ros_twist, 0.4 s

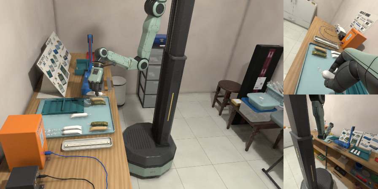R 469 277 132, -4 3 -100, 40 92 1, 8, tips 20 38 149, 21 75 150, 8 54 76, -13 51 67. Base. Camera 475 1508 836, -21 -84 -50, -98 18 9

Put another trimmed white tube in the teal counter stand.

twist: {linear: {x: -0.025, y: -0.254, z: 0.005}, angular: {x: 0.05, y: 0.09, z: -0.80}}
gripper: {position: 0.000}
thumb: {thumb_x: 0.000, thumb_y: 0.000, thumb_z: 0.000}
index: {index_x: 0.000, index_y: 0.000, index_z: 0.000}
middle: {middle_x: 0.000, middle_y: 0.000, middle_z: 0.000}
ring: {ring_x: 0.000, ring_y: 0.000, ring_z: 0.000}
cmd_vel: {linear: {x: 0.000, y: 0.000}, angular: {z: 0.000}}
